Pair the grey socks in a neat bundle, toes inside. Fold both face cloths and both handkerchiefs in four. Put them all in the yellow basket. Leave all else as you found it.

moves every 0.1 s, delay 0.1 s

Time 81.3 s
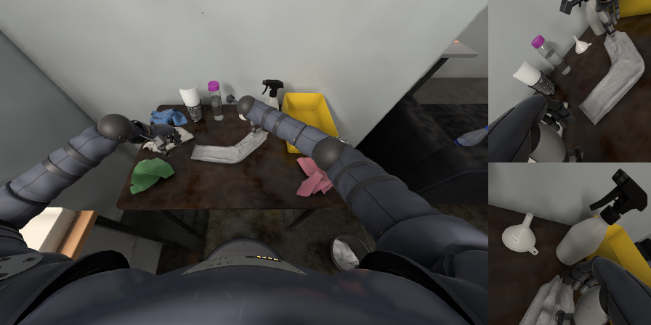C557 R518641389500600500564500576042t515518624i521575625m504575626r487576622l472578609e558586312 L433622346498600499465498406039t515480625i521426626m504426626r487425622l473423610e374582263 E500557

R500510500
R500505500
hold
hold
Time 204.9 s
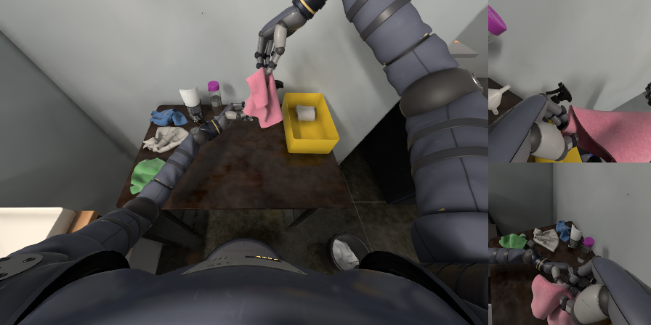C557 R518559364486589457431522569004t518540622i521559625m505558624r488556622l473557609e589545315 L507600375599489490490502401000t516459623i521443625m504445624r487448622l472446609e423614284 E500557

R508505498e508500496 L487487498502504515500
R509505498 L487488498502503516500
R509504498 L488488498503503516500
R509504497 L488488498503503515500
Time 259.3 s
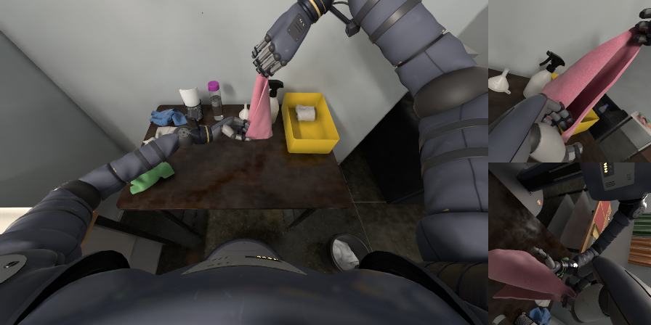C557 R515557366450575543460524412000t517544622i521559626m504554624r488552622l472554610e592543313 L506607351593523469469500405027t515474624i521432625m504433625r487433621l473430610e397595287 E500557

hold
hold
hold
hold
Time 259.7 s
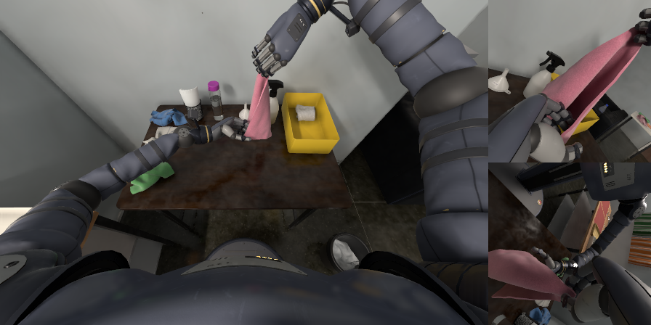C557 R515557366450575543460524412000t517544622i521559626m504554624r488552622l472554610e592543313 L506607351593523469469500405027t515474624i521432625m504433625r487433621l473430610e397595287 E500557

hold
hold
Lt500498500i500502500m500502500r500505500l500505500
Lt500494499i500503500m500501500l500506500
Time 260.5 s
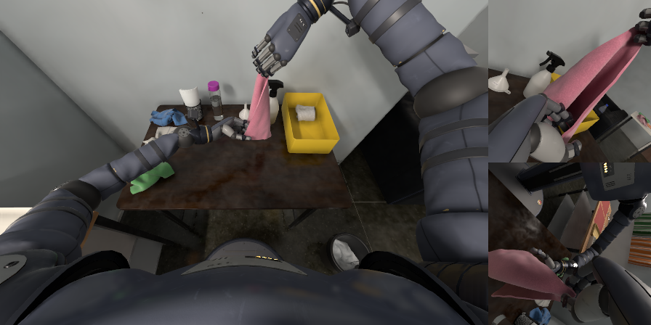C557 R515557366450575543460524412000t517544622i521559626m504554624r488552622l472554610e592543313 L506607351593523469469500405020t515470624i521435625m504434625r487437621l472436609e397595287 E500557

Lt500496499i500503499m500501500r500503500l500502500
Lt500499501i500504500m500504500
Lm500504500
Lt500499501m500504501l500501500
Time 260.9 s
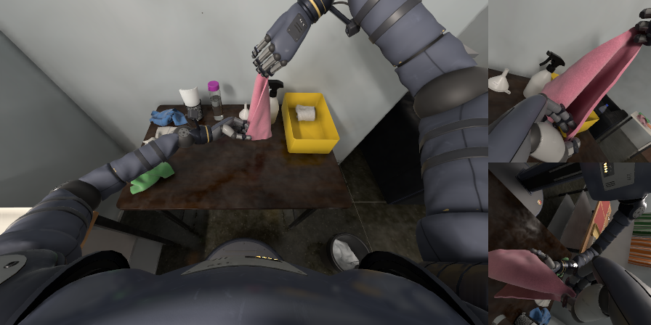C557 R515557366450575543460524412000t517544622i521559626m504554624r488552622l472554610e592543313 L506607351593523469469500405012t515466624i521440625m504438625r487441621l472438609e397595287 E500557

Lt500497500i500504500m500504500r500505500l500504500
Lt500496500m500505500
Lt500496500i500504500m500506500r500505500l500505500
Lt500496500i500504500m500505500r500505500l500505500
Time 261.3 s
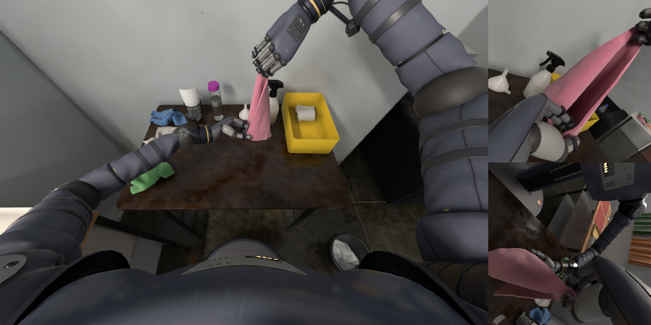C557 R515557366450575543460524412000t517544622i521559626m504554624r488552622l472554610e592543313 L506607351593523469469500405004t515462624i521444625m504443625r487446621l472442609e397595287 E500557

Lt500496500i500504500m500505500r500505500l500505500
Lt500495500i500505500m500506500r500505500l500505500
Lt500494500i500506500m500506500r500504500l500505500
Lt500495499i500507498m500507499
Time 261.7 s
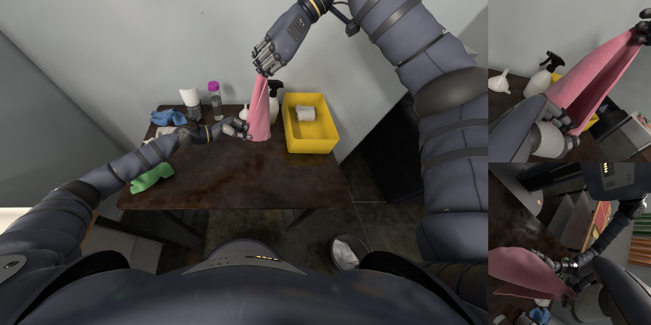C557 R515557366450575543460524412000t517544622i521559626m504554624r488552622l472554610e592543313 L506607351593523469469500405001t515463626i521446626m504447627r487451622l472448609e397595287 E500557

Lt500492498i499505498m500504498
Lt500485495i499508497m501505497l501501500
Lt501478493i499509497m501506497
Lt501477492i499510496
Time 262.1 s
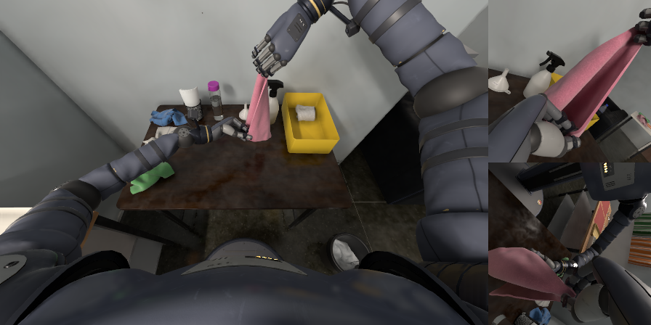C557 R515557366450575543460524412000t517544622i521559626m504554624r488552622l472554610e592543313 L506607351593523469469500405000t515464626i521449626m504449627r487453622l472451609e397595287 E500557

hold
Lm500507497
hold
hold
hold
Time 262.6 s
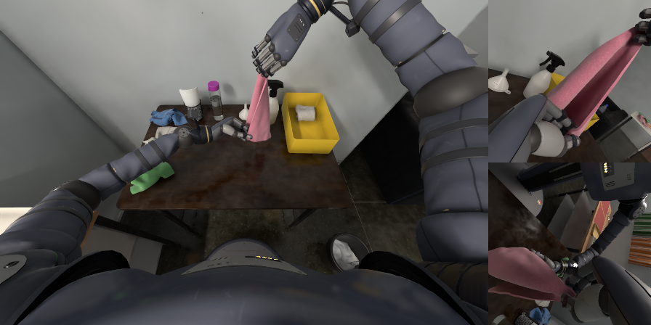C557 R515557366450575543460524412000t517544622i521559626m504554624r488552622l472554610e592543313 L506607351593523469469500405000t515463626i521447626m503450627r487453622l473451609e397595287 E500557

hold
hold
hold
hold
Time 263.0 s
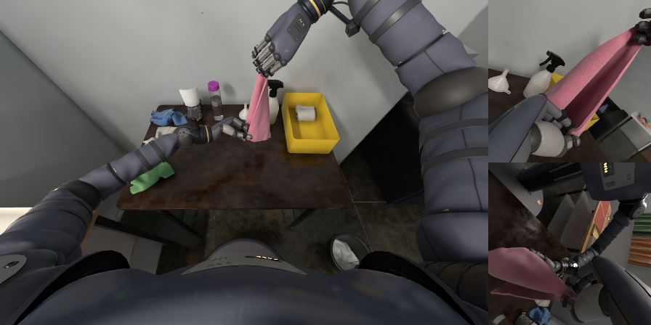C557 R515557366450575543460524412000t517544622i521559626m504554624r488552622l472554610e592543313 L506607351593523469469500405000t515463626i521447626m503450627r487453622l473451609e397595287 E500557

hold
hold
hold
hold
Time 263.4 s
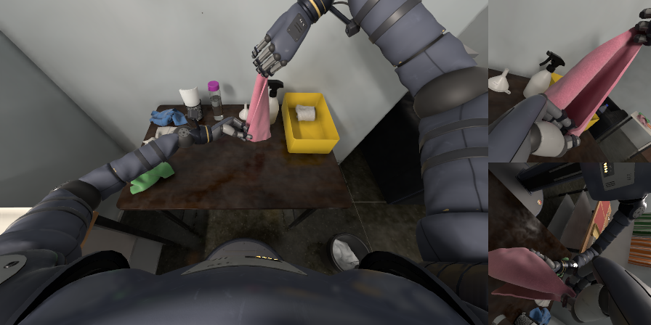C557 R515557366450575543460524412000t517544622i521559626m504554624r488552622l472554610e592543313 L506607351593523469469500405000t515463626i521447626m503450627r487453622l473451609e397595287 E500557

R500500499500503499500 L498499500500501501500
R501501498499506499500 L495498500501501503500
R502501496498510498500 L492498500502501505500
R502502496497513497500 L491497500502502506500
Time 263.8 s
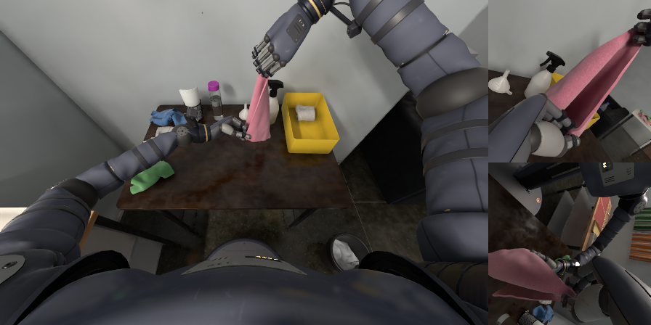C557 R516558365454576546454524414000t517544622i521559626m504554624r488552622l472554610e593543313 L504607351591526469468500405000t515463626i521447626m503450627r487453622l473451609e396594287 E500557

R502502496497514497500 L491496500503503507500
R502503495496515497500e510495494 L490496501503502507500
R502503495496516498500e510494494 L489496501503502507500
R502502495496515498500 L489496500503502507500e491482504
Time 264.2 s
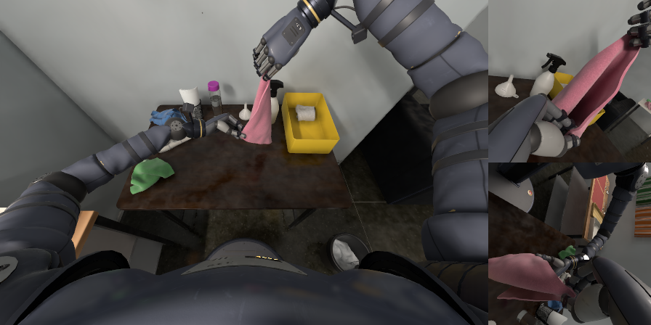C557 R517559364470581551435522427000t517544622i522559626m504554624r488552622l472554610e598541310 L499606351587538467464501407000t515463626i521447626m503450627r487453622l473451609e391586289 E500557

R502503495496515498500 L490495500502502507500
R502503496496515499500 L490495500502502507500
R502503496495515499500 L491496500503502507500
R502503495495515499500 L491496500503501507500
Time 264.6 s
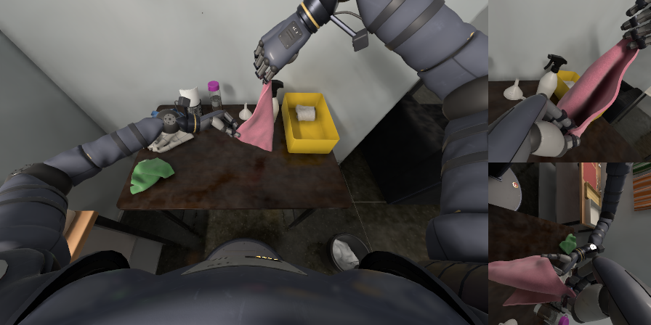C557 R519561362484585550420519443000t517544622i522559626m504554624r488552622l472554610e601540308 L495604351581548466462500408000t515463626i521447626m503450627r487453622l473451609e388579290 E500557

R502504495496515500500 L491496499503501507500
R502504496495515501500 L492494499503501507500
R502504496495515501500 L493495500502500507500
R503504496495514501500 L493495500502500507500
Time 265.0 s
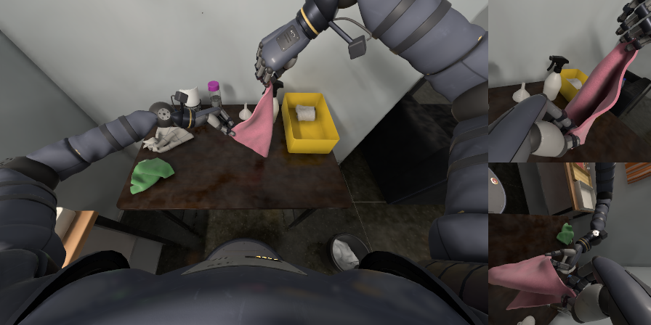C557 R520563360495589546409515462000t517544622i522559625m504554624r488552622l472554610e604539306 L491603351575558468461500408000t515463626i521447626m503450627r487453622l473451609e386574291 E500557

R502505496495514501500e505496496 L492494499503500507500
R502505495495515501500e506495495 L492494499503500507500
R502504495494515502500 L492494498503500506500
R502505496494515502500 L493494497503500506500
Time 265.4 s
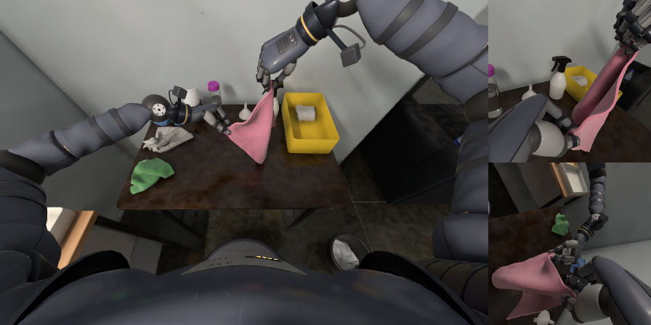C557 R521565357503592538402511482000t516544622i522559625m504554624r488552622l472554610e606538304 L487601351569566471461500408000t515463626i521447626m503450627r487453622l473451609e383568290 E500557

R502506496494515502500 L493493497502500507500
R502506495495515503500 L494493496502500507500
R503505496495515503500 L494493496503500506500
R503506496495515503500 L494494496503500506500
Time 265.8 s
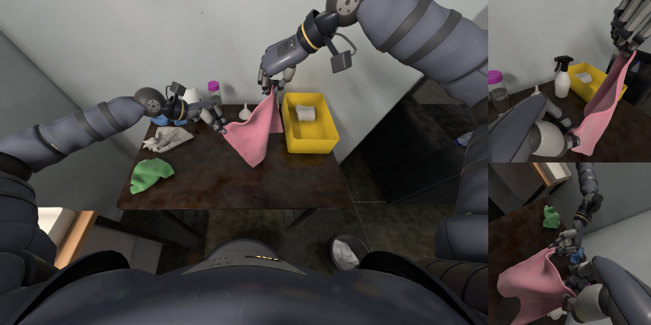C557 R522568355507595530400507502000t516544622i522559625m504554624r488552622l472554610e608538303 L484598350563573473461500408000t515463626i521447626m503449627r487453622l473451609e382565290 E500557

R502506495495515503500 L494494497503500507500
R502506495495515503500e507497494 L495493497503500507500
R503506496496515504500 L496493497502500506500
R503506496496515504500 L496493497503499506500
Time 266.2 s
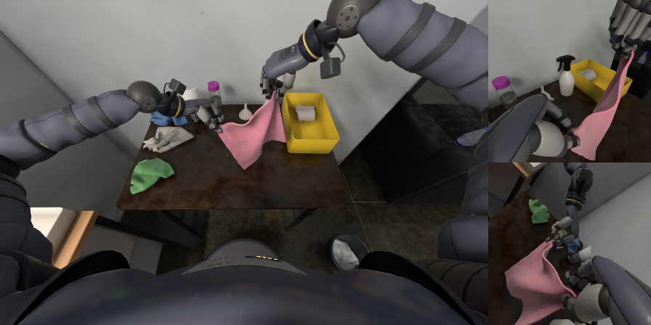C557 R524571353508598520404502528000t516544622i522558625m504554624r488552622l472554610e611538300 L481595348554581477462500408000t515463626i521447626m503449627r487453622l473451609e380560289 E500557

R503506495497514504500 L496494496503499507500
R502506495498514504500 L497494497503500507500
R502507496498515505500 L497494497503500507500e500490502
R503507496498515505500 L497494497503499507500e500489502
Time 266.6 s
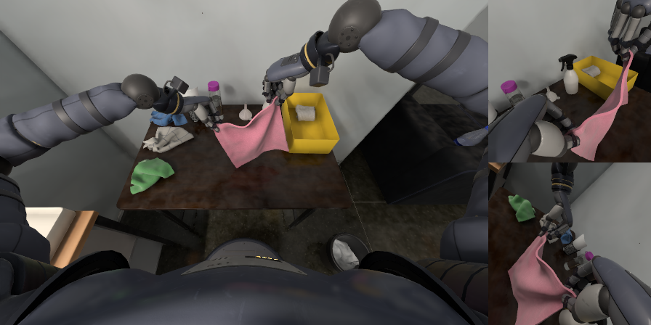C557 R525574351505599515413497549000t515544622i522558625m504555624r488552622l472554610e614539298 L479593347546587482463500407000t515463626i521447626m503449627r487453622l473451609e380557290 E500557

R503506495498514505500 L497494497504498507500
R502506495498514505500 L498494497505498507500
R502507495499514505500 L497494497505498507500
R502508495499514505500 L497495496504498506500
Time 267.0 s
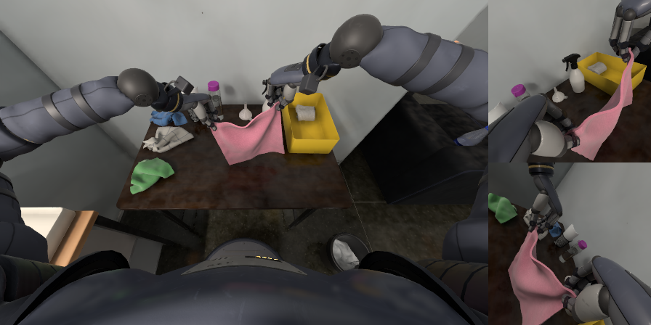C557 R525576349501599512424493565000t515544622i522558625m504555624r488552622l472554610e616540296 L478591346538592489465503406000t515462626i521447626m503449627r487453622l473451609e380554290 E500557

R502507496499515505500 L498494496505497506500
R502507496499515505500e504499496 L499494497506497506500
R502507495500514505500e504501496 L499494497506497506500
R503507495500514505500 L498495497506496507500
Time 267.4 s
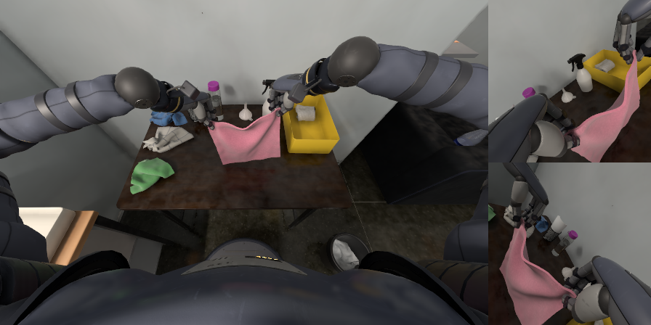C557 R526580347495599511443488582000t515544622i522558625m504555624r488552622l472554610e619541294 L476588345528596499469508405000t515462626i521447626m503449627r487453622l473451609e380551291 E500557

R503507495500515505500 L499495497506496507500
R502507495500515505500 L500495497506497506500
R501507495500514505500 L500495496505497506500
R501507496500513504500 L500495497505497506500
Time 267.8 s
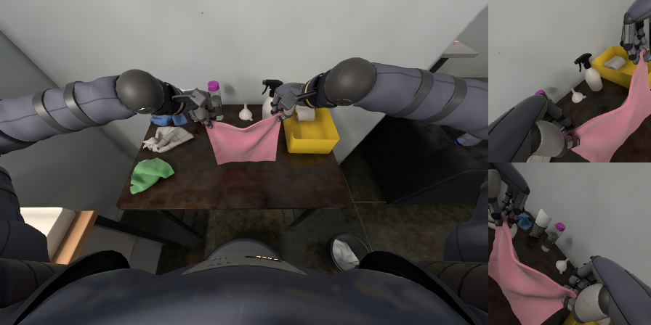C557 R527583345490599512462485591000t515544622i522558625m504555624r488552622l472554610e619544293 L475586344519598508473513405000t515462626i521447626m503449627r487453622l473451609e382550292 E500557

R501505497501510503500 L500496498504497505500
R501504498501507503500 L500498498503498503500
R501502498500504502500 L500499499
hold
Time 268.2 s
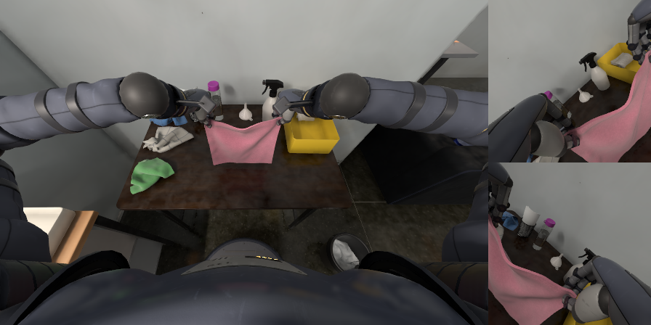C557 R527585344487598515476482595000t515544622i522558625m504555624r488552622l472554610e619546293 L475585344513598514476517405000t515462626i521447626m503449627r487453622l473451609e384549295 E500557

hold
hold
hold
R500500500
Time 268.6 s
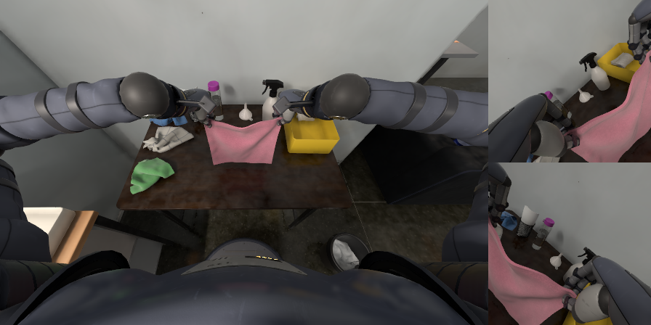C557 R527585344487598515476482595000t515544622i522558625m504555624r488552622l472554610e619546293 L475585344513598514476517405000t515462626i521447626m503449627r487453622l473451609e384549295 E500557

hold
hold
hold
hold
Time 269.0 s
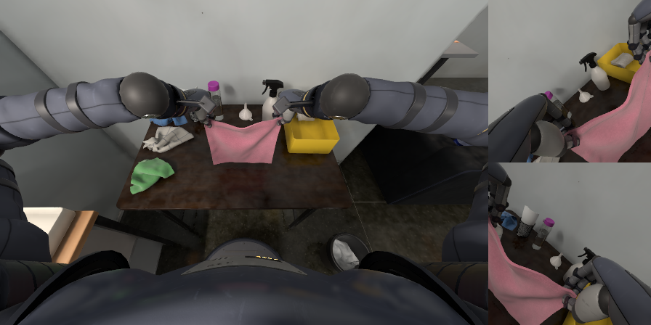C557 R527585344487598515476482595000t515544622i522558625m504555624r488552622l472554610e619546293 L475585344513598514476517405000t515462626i521447626m503449627r487453622l473451609e384549295 E500557

hold
hold
hold
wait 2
R500505501 L499505501
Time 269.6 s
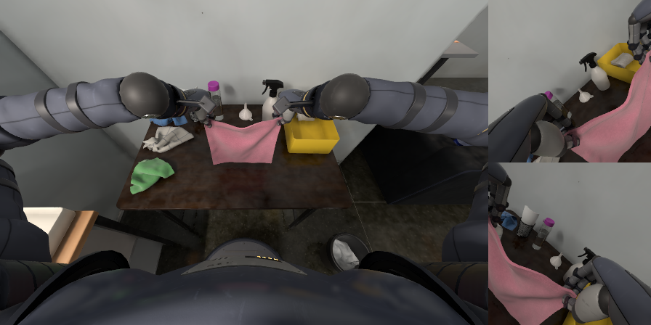C557 R527585344487598515476482595000t515544622i522558625m504555624r488552622l472554610e619546293 L475585344513598514476517405000t515462626i521447626m503449627r487453622l473451609e384549295 E500557

R501511503500500499500 L499511503501500501500
R501517506 L499517506
R501520509 L499520508
R501520512e498505502 L499520512
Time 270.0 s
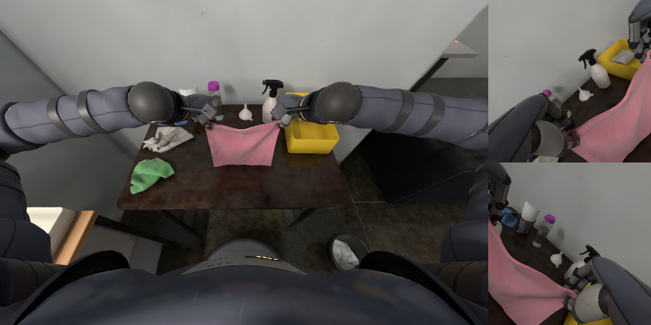C557 R528592346488598515476483595000t515544622i522558625m504555624r488552622l472554610e618550294 L475592346512598515475517405000t515462626i521447626m503449627r487453622l473451609e384553295 E500557

R500519515e496505504 L500519516e504507503
R500517519500500500500 L500518519e504503504
R500517522 L500517522e506506505
R500517524 L500516524e507508506
